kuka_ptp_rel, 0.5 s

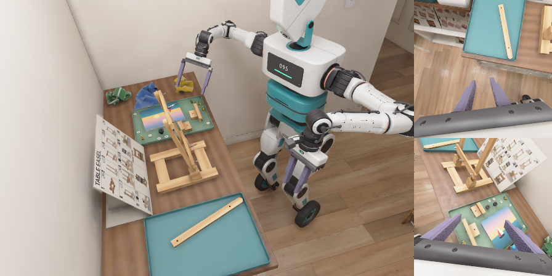R joints 120 101 -103 132 86 -71 -4, 419 -370 204, 58 15 -80, 53 -82 23, 128. L joints 117 70 -104 103 94 -86 30, 490 380 208, 26 -1 -97, -4 -100 0, 42. Torso joints 378. Base. Camera 1036 746 1042, -38 -62 -69, -81 59 -9

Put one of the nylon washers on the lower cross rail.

R: PTP_REL {A1 5.82, A2 -4.99, A3 -3.78, A4 -1.72, A5 7.92, A6 -15.00, A7 26.84}
L: PTP_REL {A1 -0.12, A2 0.02, A3 -0.07, A4 0.11, A5 -0.11, A6 0.16, A7 0.09}
SET_torso({t1 1.4})
